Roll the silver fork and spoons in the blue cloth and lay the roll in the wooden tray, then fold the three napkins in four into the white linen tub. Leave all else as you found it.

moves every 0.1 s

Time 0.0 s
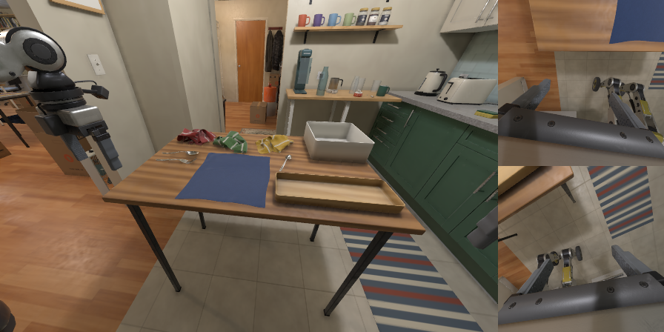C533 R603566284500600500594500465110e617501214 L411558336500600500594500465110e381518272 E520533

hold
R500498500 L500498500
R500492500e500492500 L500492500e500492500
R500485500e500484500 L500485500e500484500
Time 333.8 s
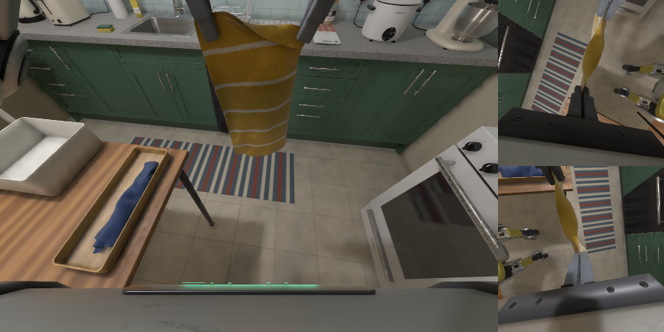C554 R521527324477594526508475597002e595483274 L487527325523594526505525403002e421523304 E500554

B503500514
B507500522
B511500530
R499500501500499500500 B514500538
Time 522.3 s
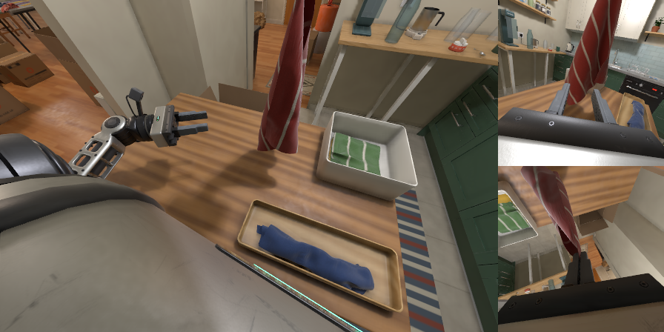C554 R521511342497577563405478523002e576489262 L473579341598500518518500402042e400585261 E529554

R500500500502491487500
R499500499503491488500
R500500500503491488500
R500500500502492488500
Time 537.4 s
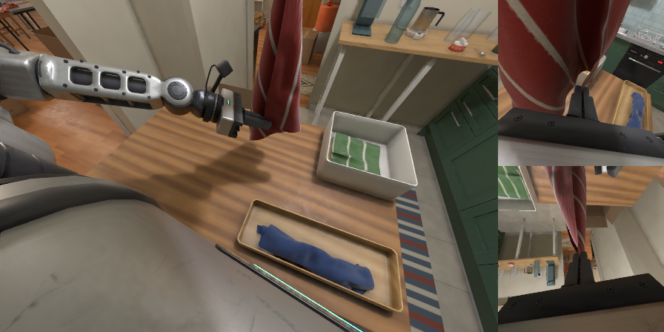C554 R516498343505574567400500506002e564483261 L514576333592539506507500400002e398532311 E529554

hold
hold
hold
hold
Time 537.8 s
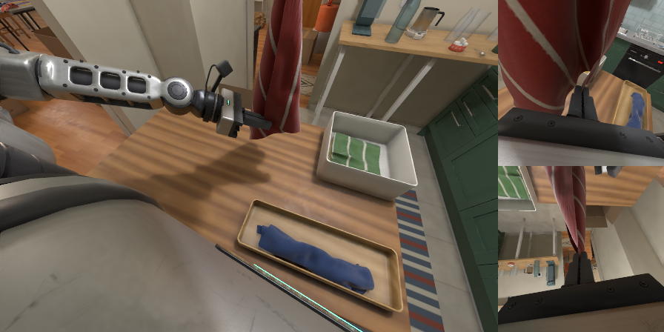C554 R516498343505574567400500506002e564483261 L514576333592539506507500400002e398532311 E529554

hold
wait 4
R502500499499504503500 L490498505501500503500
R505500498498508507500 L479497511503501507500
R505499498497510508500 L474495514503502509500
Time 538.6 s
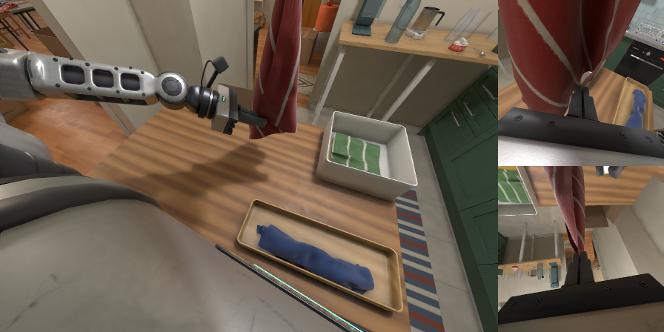C554 R517498343505575565401495512002e564483261 L510575336590543507506503400002e395531308 E529554

R505500498497511508500 L475495514503502509500
R505500499497511508500 L476493513503501509500
R504500499497511508500 L476492513503501509500
R503500499497511508500 L476491513503502509500
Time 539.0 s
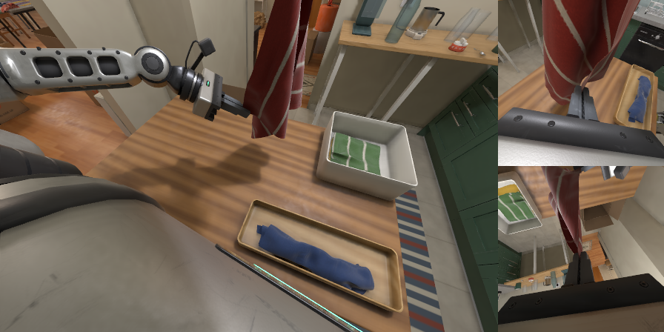C554 R519498342505579561405485528002e563483262 L499572341584554507504507400002e391533302 E529554

R502500500498511507500 L476491513503502508500
R502500500497511508500 L476490512503501508500
R500500500497511508500 L477488512503501509500
R500500500497511508500e493498500 L477486512503502509500
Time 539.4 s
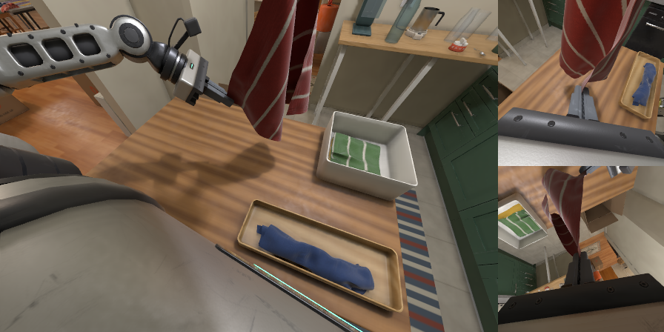C554 R520498342506582557414475544002e561484263 L489568347576564508500512401002e389533299 E529554

R500500501498511508500 L477484512503502509500
R501500501498511508500 L477484512503502509500
R500500501497511508500 L478483512503502509500
R500500501497511508500 L479483512503502508500
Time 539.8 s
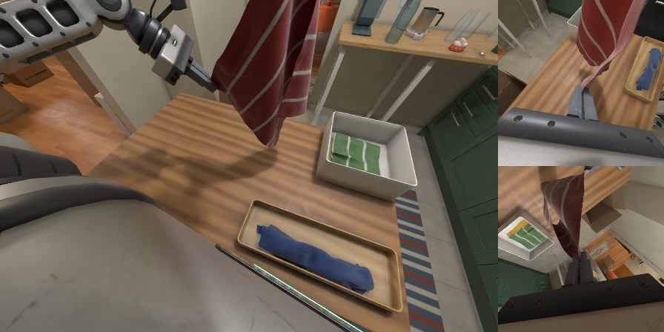C554 R520499343505585553426467559002e558484263 L479561352567573509495516401002e389533299 E529554

R500500501497510508500 L479483512503501508500
R500501501498510508500 L479483512503501509500
R499503501498511507500 L479483513503502509500
R499505501497511507500 L479483513503502509500
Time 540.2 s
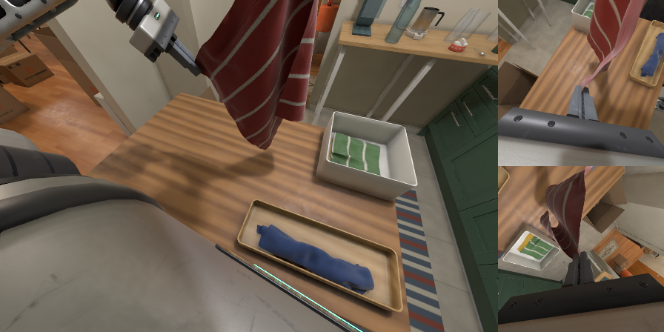C554 R520499343503587549440462570002e556485264 L469553357558581511491520402002e390530301 E529554

R498506502497511508500 L479483513503501509500
R497508502497511508500 L480484513503501509500
R497509502497511508500 L481484512503502509500
R497509502498511508500 L482485512503502508500
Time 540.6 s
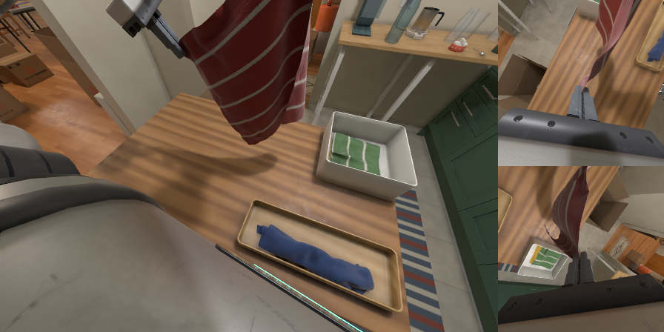C554 R519502344500589545457459581002e554487266 L461546363547587513486522404002e393527305 E529554

R497510503498511508500 L483487511503502508500
R497511503497510508500 L484488511503502509500
R496513503497510508500 L484490510503501509500
R496515503497511508500e503504501 L485491510503501509500
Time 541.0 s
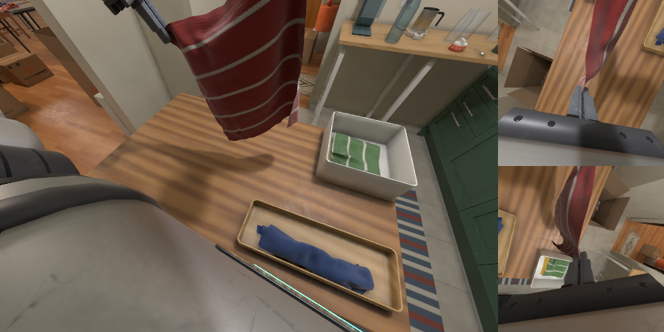C554 R517507345496591542476458588002e555489268 L453541367536592516480524405002e395524307 E529554

R496517502497511508500e505504502 L485491509504502509500
R496518503498511508500 L486491509504502509500e504489502
R496519503498511508500 L487492508503501508500e505490504
R495519503497511508500 L488493507503501508500e504493503
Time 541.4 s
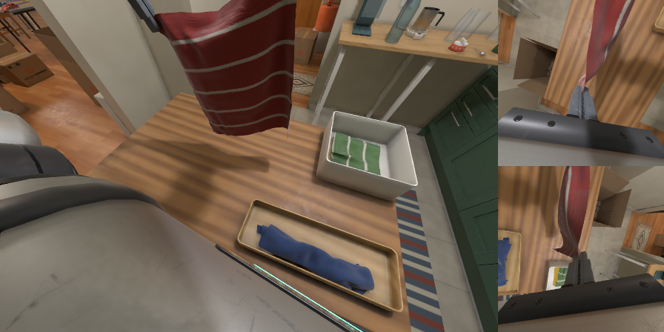C554 R516515346492591540496460591002e558492269 L447537371525595520475526407002e397520309 E529554

R494518503497510508500 L489496507503502509500
R494517502497510508500 L490495506503502509500
R495516502497511508500 L492496506503502509500
R496516502497511508500 L492497505503501509500
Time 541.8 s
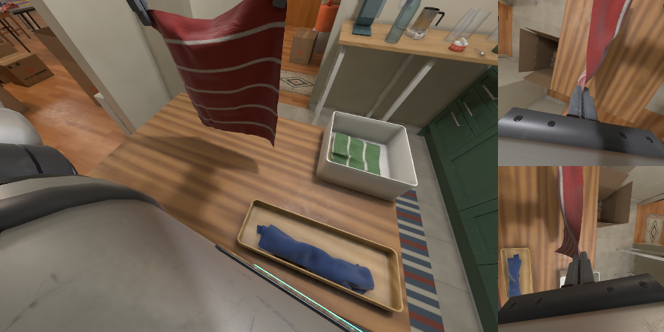C554 R513523347487592537515465592002e560495271 L443535374513596523469526409002e399518310 E529554

R495516502498511508500 L492498505503501509500
R495516502498511508500 L492498505503502508500
R495516502497510508500 L493498504503502508500
R494515502497510508500 L494498503503502509500
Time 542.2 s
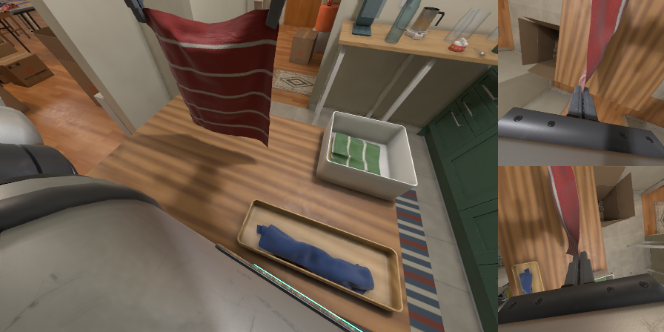C554 R511530348482591536533471590002e563499273 L439534376501596527464526410002e400517311 E529554

R494514502498510508500 L495498503503502509500
R497509501498507505500 L497499502502501505500
hold
R500500500500500500500
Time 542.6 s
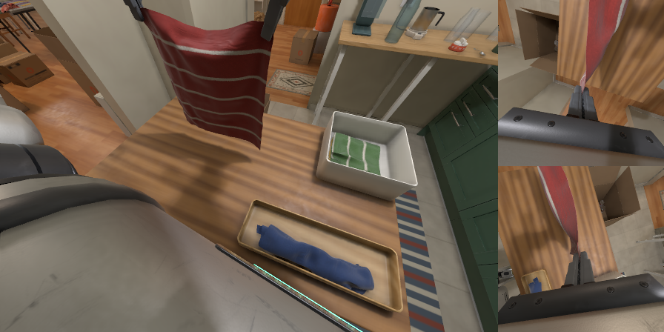C554 R510534349478591536544476587002e564501273 L438533377494595530460526412002e401516312 E529554

hold
hold
hold
hold
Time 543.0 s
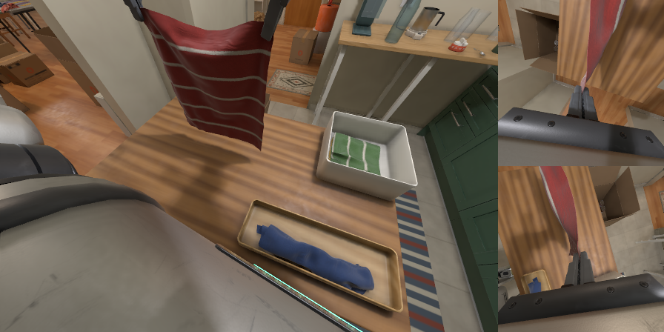C554 R510534349478591536544476587002e564501273 L438534377494595530461526412002e401516312 E529554

hold
hold
hold
hold
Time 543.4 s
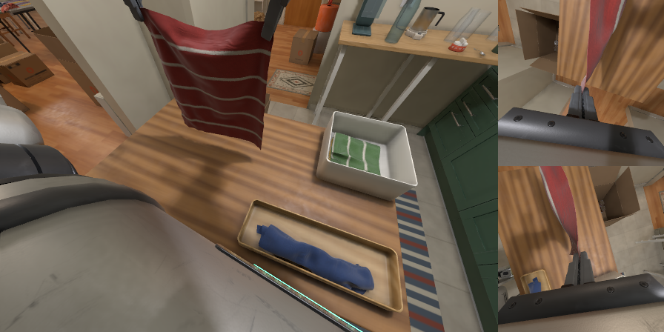C554 R510534349478591536544476587002e564501273 L438534377494595530461526412002e401516312 E529554

hold
hold
hold
hold
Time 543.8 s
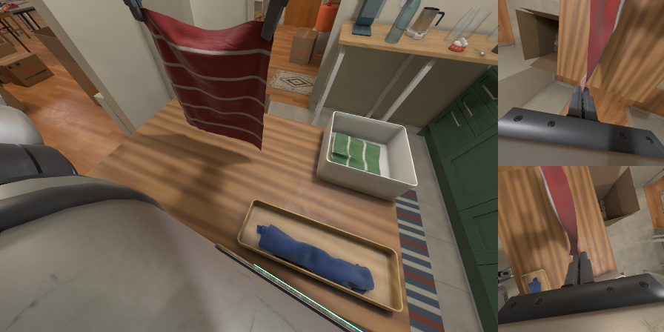C554 R510534349478591536544476587002e564501273 L438534377494595530461526412002e401516312 E529554

hold
hold
hold
hold
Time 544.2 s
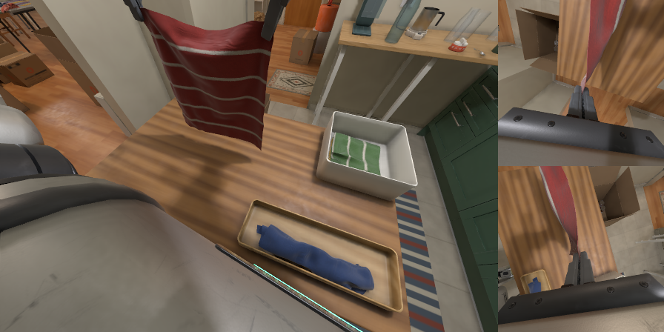C554 R510534349478591536544476587002e564501273 L438534377494595530461526412002e401516312 E529554

hold
hold
R502503503 L501503504
R504506506 L502506507
R505507508499500500500 L503508509
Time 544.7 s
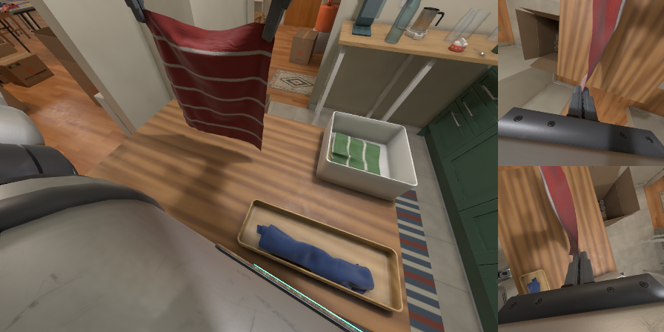C554 R511535350478591536544476587002e564502274 L438535378494595530461525412002e402516312 E529554

R505507508 L503508509499500501500
R505507507 L503507509
R505507507 L503507509
R505507507 L503507508
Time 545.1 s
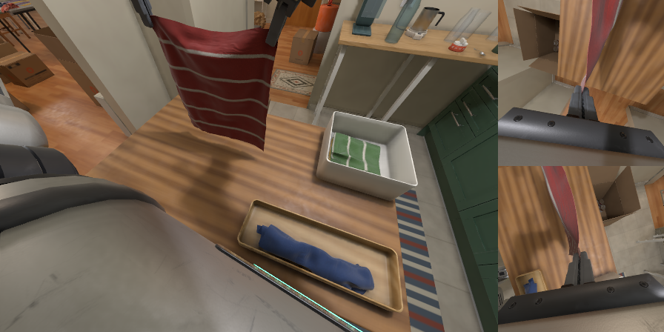C554 R513538353478591535544477587002e563505275 L440538382493595529460524411002e404515314 E529554

R504507507499500500500 L502507508
R503504504 L502504505
hold
R500500500
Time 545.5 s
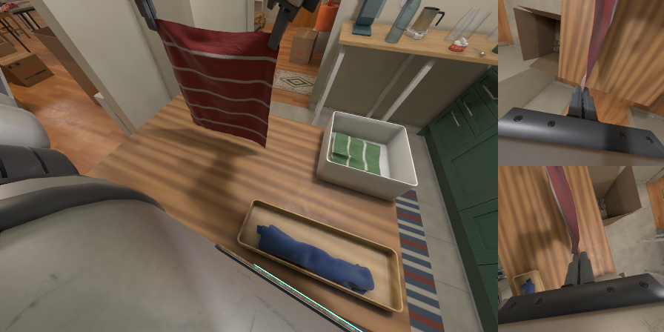C554 R514540355478591535543477587002e562506276 L441540384493595529460524411002e405515315 E529554

R500500500
hold
hold
hold
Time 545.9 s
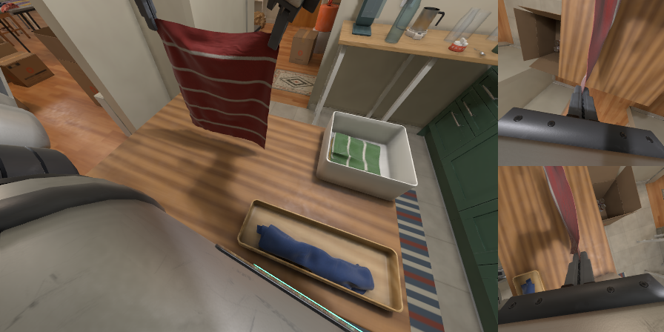C554 R514540355478591535543477587002e562506276 L441540384493595529460524411002e405515315 E529554

hold
hold
hold
hold
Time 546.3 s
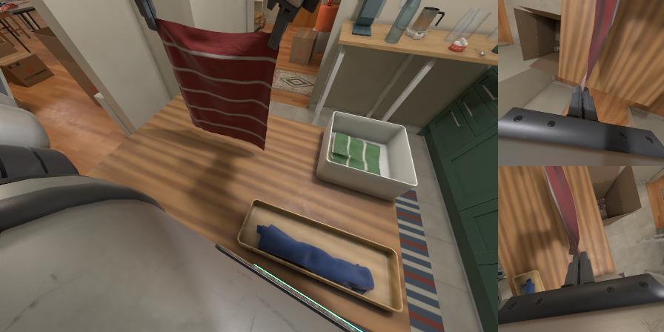C554 R514540355478591535543477587002e562506276 L441540384493595529460524411002e405515315 E529554

hold
hold
hold
hold
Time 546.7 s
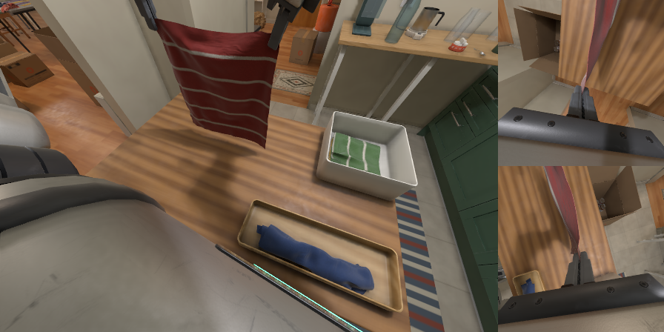C554 R514540355478591535543477587002e562506276 L441540384493595529461524411002e405515315 E529554

hold
R500501500 L500501500
R500507499 L499507500499500500500
R501513498e507502500 L498513500498500501500
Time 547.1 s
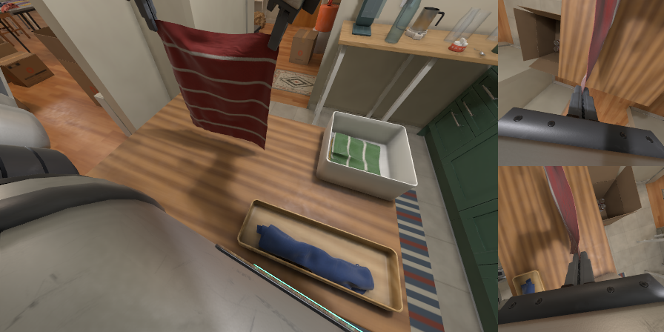C554 R514541355478591535543477587002e562507276 L440541384493596529461524411002e404516315 E529554

R501514498499500501500e507503500 L498514499
R500512497e506504501 L497512497498500500500
R497510493498499501500e506503500 L496509492498500500500
R495507488497499501500 L495507488498500501500
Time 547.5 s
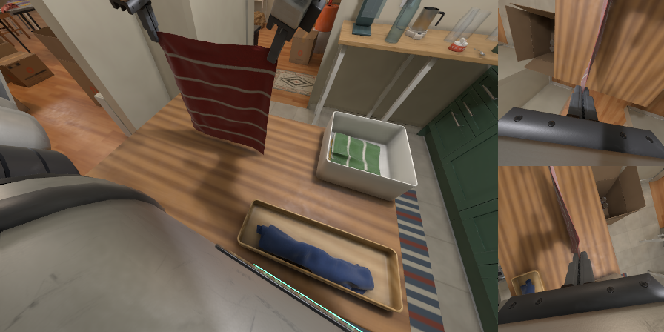C554 R514546353477592533543479588002e565508276 L439546383492596526461521411002e403518314 E529554

R494505482497499501500 L494505483497500501500
R492505478497499501500 L492505479497500501500
R491505477497499501500 L491505476497500501500
R490506476497499501500 L490506476497499501500
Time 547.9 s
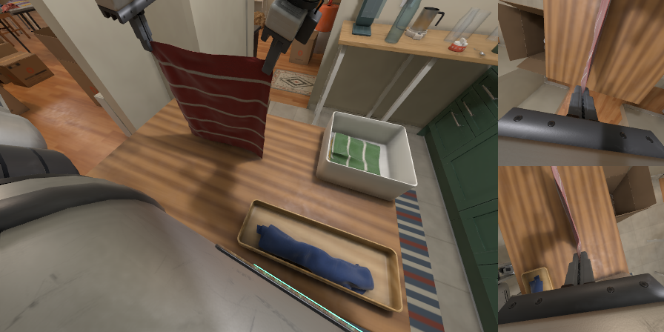C554 R510549345475593529542483589002e570508275 L436549374491597522460517410002e398522310 E529554

R491508476497499501500 L490507477496499502500
R491509477496499502500e508499497 L491509477496499502500
R491510478496498502500 L491511477496500501500
R491512477496498501500 L491512477496500501500
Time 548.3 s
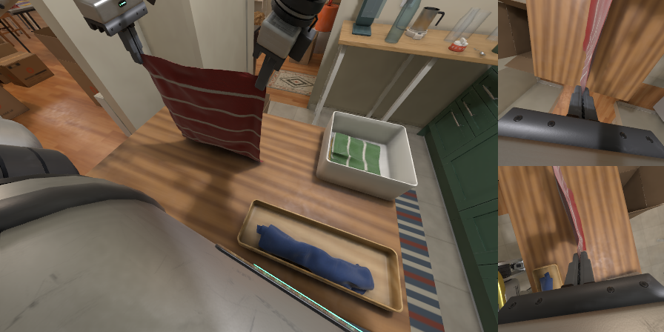C554 R506552335473593524541488591002e574508273 L432552364489598518461512409002e393526305 E529554

R490513476496499501500 L491513476496499502500
R491514476496499502500 L491513476496499502500
R490515476496498502500 L490515475495499501500
R490516475496498502500e505503499 L490516475495499501500
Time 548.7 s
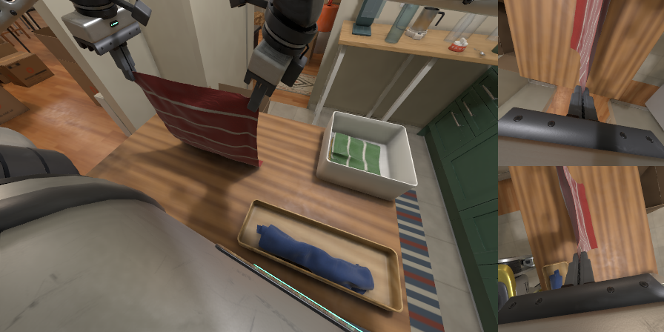C554 R502559324470594518539494592002e577510273 L428558354486598512462506408002e389532299 E529554

R490517474496498501500 L489517475495500502500
R490518474496498501500 L489518474495500502500
R490519475495499502500 L490519475495499502500
R491519476495499502500 L491519476496499502500
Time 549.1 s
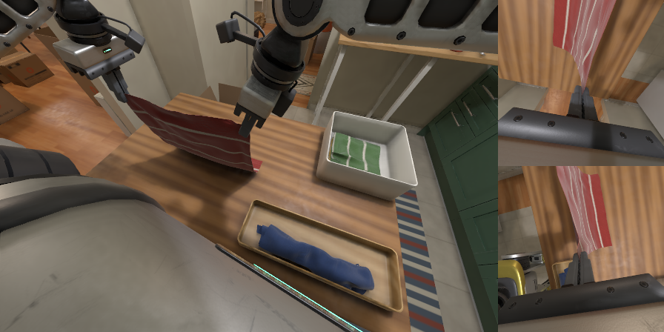C554 R498566313468594512537501593002e579512273 L423566343483598505463498407002e385537292 E529554

R491518477496498501500 L491518476496499501500e492506479
R491517477497498501500 L491517476496499501500e492503478
R491517476497499501500 L491516477497499501500e493500478
R492517478497499501500 L492516479497500501500e494499479
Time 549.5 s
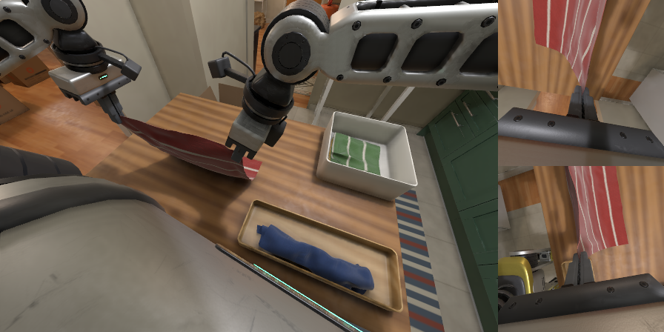C554 R494574303466594507535506593002e579515273 L419574333481598500464493407002e382539282 E529554

R493517483497499501500 L493517483497500501500e495496482
R495518489497499501500 L495518488497499501500e497493488
R498520497 L498519496e498491494
R501519502 L501520502e500491500
